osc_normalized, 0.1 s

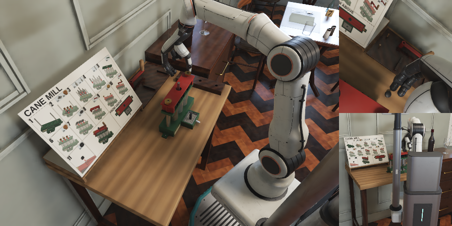R 596 6 178, -34 -16 -93, 84 39 -38, 59, tips 15 30 176, 34 110 178, 9 110 178, -14 57 94, -30 55 85. Camera -29 578 792, 53 -43 -73, -63 -78 0

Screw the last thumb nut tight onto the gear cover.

[-0.030, 0.024, 0.000, 0.000, 0.000, 0.000, -0.03, 0.012, -0.011, 0.003, 0.000, 0.000, 0.000, 0.000, 0.000, 0.000, 0.000, 0.000, 0.000, 0.000, 0.000, 0.000]
